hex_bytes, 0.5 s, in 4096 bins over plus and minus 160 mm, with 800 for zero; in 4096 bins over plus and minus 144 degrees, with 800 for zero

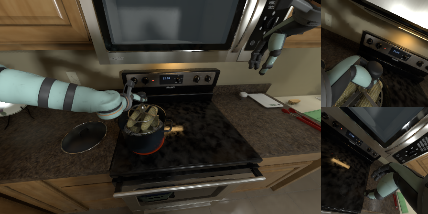R 269 85 300, 0 100 0, 26 0 97, 36, tips 13 15 105, 20 63 105, 5 64 105. L -68 269 424, 78 44 44, 56 -18 -81, 0, tips 11 -37 100, 18 -41 102, 5 -39 102. Base. Camera 1452, 0 59 80, 100 -1 0

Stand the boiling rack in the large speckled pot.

8077FE7FE8008008008C28008008008008008008008008006E57C388F7F97FB800FFF800800800800800800800800800800800800
